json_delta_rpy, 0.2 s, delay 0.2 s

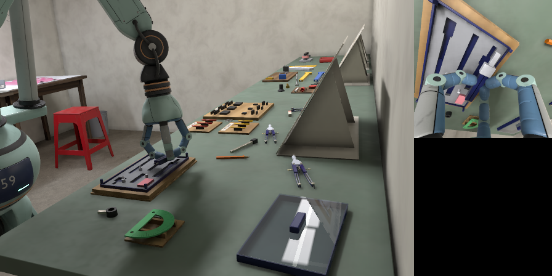R 424 162 35, 12 -6 -99, 99 11 12, 12, tips 0 -20 132, 11 7 129, -6 7 131. Base. Camera 899 -492 316, -48 83 -28, 88 48 -7

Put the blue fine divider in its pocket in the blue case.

{"arm": {"position": {"x": 0.1, "y": -0.2, "z": -4.4}, "rotation": {"roll": 0.0, "pitch": -0.4, "yaw": 0.0}, "grip": 0.00}}
